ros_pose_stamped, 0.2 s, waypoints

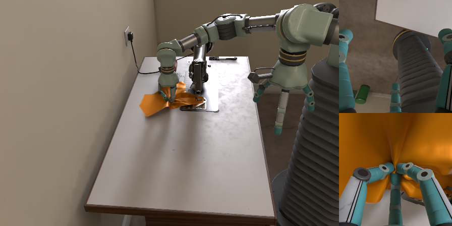R 443 -649 15, 0 0 -100, -71 71 0, 4, tips 0 -12 147, 8 4 147, -9 5 147. L 524 -33 325, 0 0 -100, 0 -100 0, 142, tips 0 82 147, 71 -41 147, -71 -41 147. Camera 1141 318 829, -46 -65 -60, -79 62 -6
right_pose: {position: {x: 0.4432, y: -0.6493, z: 0.0153}, orientation: {x: 0.383, y: -0.924, z: 0.001, w: 0.001}}
right_gripper: {position: 0.0042}
right_thumb: {thumb_x: 0.0000, thumb_y: -0.0116, thumb_z: 0.1468}
right_index: {index_x: 0.0077, index_y: 0.0044, index_z: 0.1468}
right_middle: {middle_x: -0.0085, middle_y: 0.0047, middle_z: 0.1468}
left_pose: {position: {x: 0.5239, y: -0.0329, z: 0.3248}, orientation: {x: -1.000, y: -0.001, z: 0.001, w: 0.000}}
left_gripper: {position: 0.1421}
left_thumb: {thumb_x: 0.0000, thumb_y: 0.0820, thumb_z: 0.1466}
left_index: {index_x: 0.0711, index_y: -0.0410, index_z: 0.1465}
left_middle: {middle_x: -0.0711, middle_y: -0.0411, middle_z: 0.1465}

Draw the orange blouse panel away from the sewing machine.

right_pose: {position: {x: 0.4489, y: -0.6532, z: 0.0134}, orientation: {x: 0.383, y: -0.924, z: 0.013, w: -0.003}}
right_gripper: {position: 0.0000}
right_thumb: {thumb_x: 0.0000, thumb_y: -0.0066, thumb_z: 0.1468}
right_index: {index_x: 0.0027, index_y: 0.0014, index_z: 0.1468}
right_middle: {middle_x: -0.0035, middle_y: 0.0017, middle_z: 0.1468}
left_pose: {position: {x: 0.5241, y: -0.0333, z: 0.3247}, orientation: {x: -1.000, y: -0.001, z: 0.001, w: 0.001}}
